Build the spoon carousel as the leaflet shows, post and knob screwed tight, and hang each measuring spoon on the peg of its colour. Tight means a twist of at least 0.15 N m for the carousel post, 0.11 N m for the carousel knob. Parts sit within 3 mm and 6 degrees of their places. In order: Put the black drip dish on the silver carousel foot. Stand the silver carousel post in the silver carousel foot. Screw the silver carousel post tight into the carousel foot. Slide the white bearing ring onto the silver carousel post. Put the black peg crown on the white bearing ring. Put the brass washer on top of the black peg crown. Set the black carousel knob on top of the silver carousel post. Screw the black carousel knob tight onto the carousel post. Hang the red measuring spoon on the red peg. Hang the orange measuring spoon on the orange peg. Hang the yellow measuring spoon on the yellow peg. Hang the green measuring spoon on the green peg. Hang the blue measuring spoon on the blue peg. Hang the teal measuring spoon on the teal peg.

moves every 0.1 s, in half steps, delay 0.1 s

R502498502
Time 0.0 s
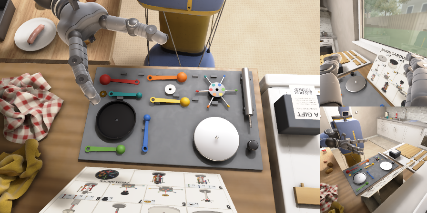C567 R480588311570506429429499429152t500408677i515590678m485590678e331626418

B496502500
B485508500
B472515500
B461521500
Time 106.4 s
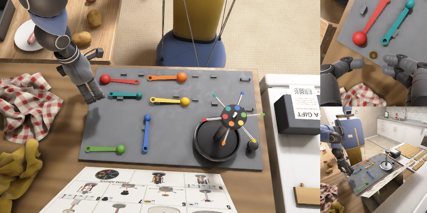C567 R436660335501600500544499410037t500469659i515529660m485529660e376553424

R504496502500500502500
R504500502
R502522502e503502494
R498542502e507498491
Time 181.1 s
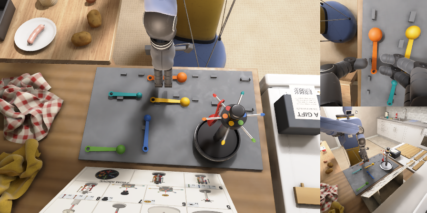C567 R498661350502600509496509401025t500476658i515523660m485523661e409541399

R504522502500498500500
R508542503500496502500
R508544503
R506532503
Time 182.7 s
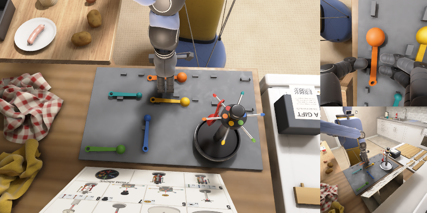C567 R499672350501600509498509400025t500476658i515523660m485523660e410547394

hold
Rt500503500i500495500m500495500
Rt500503500i500495500m500495500
hold
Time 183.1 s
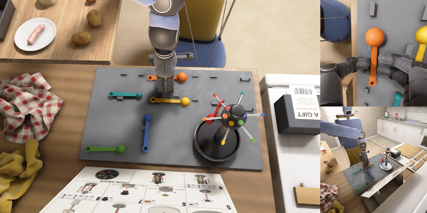C567 R499673350501600509497509400015t500481658i515518660m485519660e410547394

Rt500503500i500496500m500496500
Rt500503500i500496500m500496500
Rt500499500i500500501m500501501
Rt500500499i500500499m500499500
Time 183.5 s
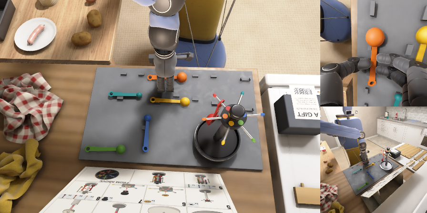C567 R499673350501600509497509400009t500483659i515514660m485515660e410547394

R502500502t500501498i500499499m500499499
hold
Rt500503499i500498499m500498499
R502496502m500498500
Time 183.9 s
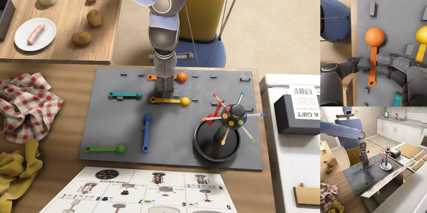C567 R499673350501600509497509400009t500483658i515514659m485515659e410548394

R502482502500498500500
R502468498498494500500i500498500
R503462492488480501500i500497500
R505464487478466503500t500502499m500498499e500466520
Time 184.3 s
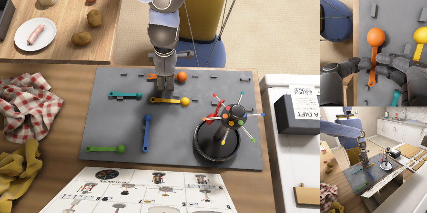C567 R499670350501600508499508400006t500485658i515514659m485514660e410546395

R504468485472456503500i500497499m500497499e497464525
R504470483470448505500t500503499i500496498m500496498e493468525
R502474484469444508500e489474525
R502476486469444510500
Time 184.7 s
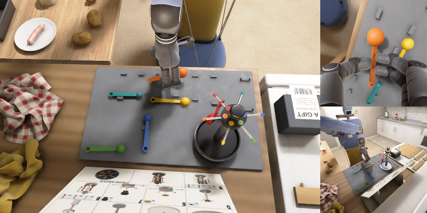C567 R499663345498599489532490406005t500485657i515513660m485513660e410537400

R500478486471444511500
R500478486471446513500i500495497
R500480486471444513500e475494525
R502480486474444515500e467498526
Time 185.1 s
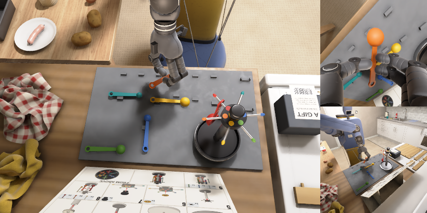C567 R499658341500594466569476432005t500485657i515513660m485513660e407534405

R500478486474444515500e457510529
R500480484474442515500e445520532
R500480482475442513500e436532536
R500480480477442513500e426542539
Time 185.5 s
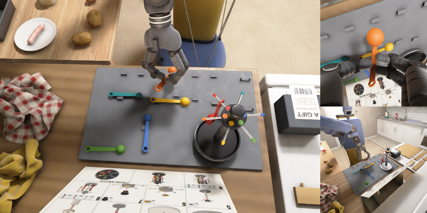C567 R499654337508586450593476474005t500485657i515513660m485513660e399534412

R499482478477440511500e420552543
R501480476479440508500
R503478471478438504500
R504480467480438500500e419578548
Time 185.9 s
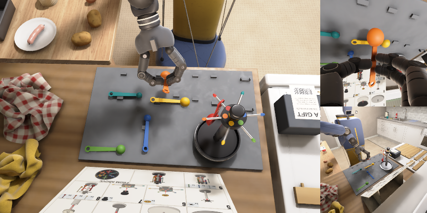C567 R499650332525578443597485521005t500485657i515513660m485513660e385542420

R506480461481438494500t500502500m500496498e430576542
R509480459481438488500e441576533
R511480454482438482500
R512480448481440478500
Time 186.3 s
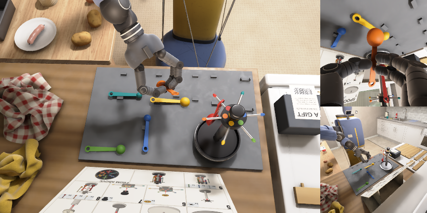C567 R501645323552570450576489564005t500485658i515513660m485513660e371557428

R514480444481444472500
R518480444482446466500e498578466
R521480439481448460500e514586446
R525480437481452456500e528598430
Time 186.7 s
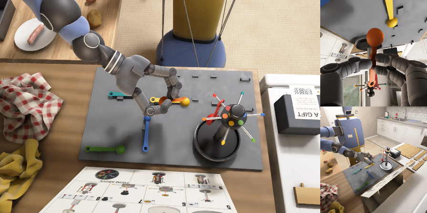C567 R504641312581551471539490591005t500485658i515513660m485513660e369571424

R529482432482458450500e545606416
R533484434486464447500e562608408
R536488446489470453500e565624416
R536490460492480463500t500502500i500495496
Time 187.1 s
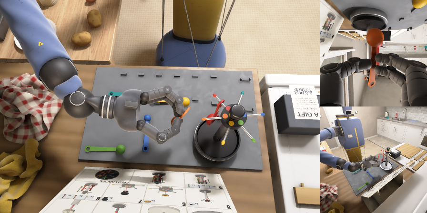C567 R510635297598518496505496600005t500485658i515512660m485513660e379590406

R522494479495490476500
hold
hold
hold
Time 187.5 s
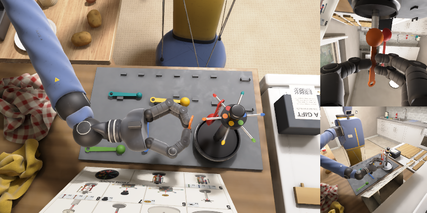C567 R514634292600501505495500600005t500485658i515512659m485513660e386605398

hold
hold
hold
R504498502
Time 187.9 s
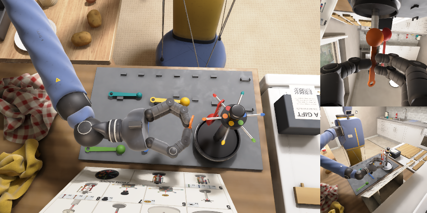C567 R514634292600500505495500600005t500485658i515512659m485513660e386606398

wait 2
R502498502
hold
R502498502500494502500
R504496500498484504500
R508496499498478504500
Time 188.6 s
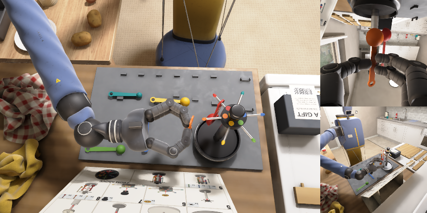C567 R514634292600501509491500600005t500485658i515512659m485513660e388606396

R508496499498476504500
R508496501498474502500
R508496501498474500500
R514498500500476498500
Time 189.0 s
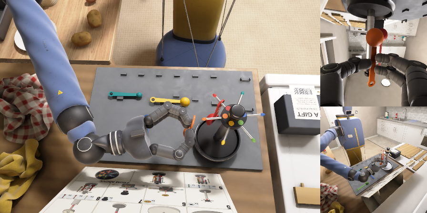C567 R515634291597504525475501597005t500485658i515512659m485513660e395608390

R520494500500478496500
R525498503500484498500
R527496505
R531496505
